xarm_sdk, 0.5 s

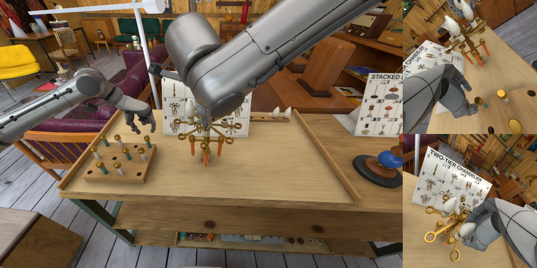R 495 2 1066, 0 1 -100, 93 -37 -1, 25, tips 15 29 134, 26 72 135, 7 70 135, -12 47 60. L 582 246 938, 0 0 -100, -26 97 0, 21, tips 14 -25 135, 16 -78 136, 7 -47 80, -11 -44 71. Base. Camera 138 6 1334, 74 3 -67, 4 -100 0
right.set_servo_cartesian([494.9, 2.3, 1066.0, -179.6, -0.7, 68.0])
right.set_gripper_position(206)
right.move_thumb(15.1, 29.4, 133.9)
right.move_index(25.7, 71.9, 135.3)
right.move_middle(6.8, 69.5, 134.5)
right.move_ring(-11.6, 46.9, 60.2)
left.set_servo_cartesian([581.9, 246.2, 937.7, 179.9, 0.0, -165.1])
left.set_gripper_position(174)
left.move_thumb(14.3, -24.7, 134.5)
left.move_index(16.0, -77.6, 135.9)
left.move_middle(6.9, -46.9, 80.0)
left.move_ring(-10.7, -43.5, 70.9)
base.move(0.0, 0.0, 0.0)

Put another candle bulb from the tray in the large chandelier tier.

right.set_servo_cartesian([491.8, 2.8, 1065.1, -180.1, 0.0, 22.1])
right.set_gripper_position(83)
right.move_thumb(15.6, 45.4, 129.4)
right.move_index(24.1, 61.4, 132.4)
right.move_middle(6.8, 64.4, 133.0)
left.set_servo_cartesian([582.2, 245.9, 937.6, 180.0, 0.0, -165.1])
left.move_thumb(14.0, -24.8, 134.5)
left.move_index(15.8, -77.1, 135.9)
left.move_middle(6.7, -47.0, 79.5)
left.move_ring(-10.7, -43.7, 70.5)
base.move(0.0, 0.1, 0.0)
